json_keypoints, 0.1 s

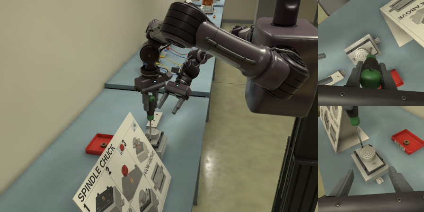R 443 -99 162, 37 70 -61, 88 -47 0, 70. L 480 43 239, 0 0 -100, 61 79 0, 31. Base. Camera 240 1005 741, 19 -87 -45, -98 -21 0
{"right": {"points": [398.9, -182.3, 235.8, 403.2, -77.6, 162.1, 482.9, -119.7, 162.0]}, "left": {"points": [480.3, 42.9, 359.2, 495.9, 63.5, 239.3, 464.7, 22.7, 239.2]}, "base": [0.0, 0.0, 0.000]}

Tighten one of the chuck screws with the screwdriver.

{"right": {"points": [399.2, -182.4, 235.8, 403.5, -77.6, 162.0, 483.1, -119.7, 161.9]}, "left": {"points": [480.9, 43.7, 356.6, 489.7, 48.7, 236.6, 472.1, 39.3, 236.6]}}
